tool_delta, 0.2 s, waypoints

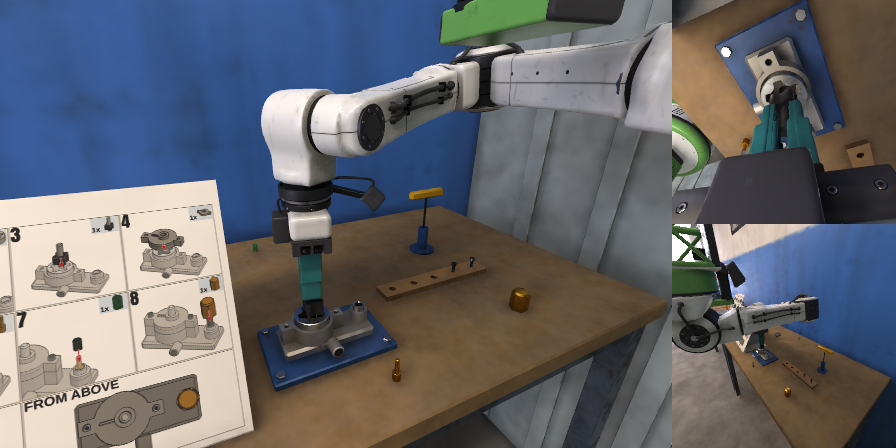R -40 257 402, 0 100 0, -19 0 98, 11. Base. Camera 364, -1 37 93, 100 2 0

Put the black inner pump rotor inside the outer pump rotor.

R500500501500500500489 B500500500
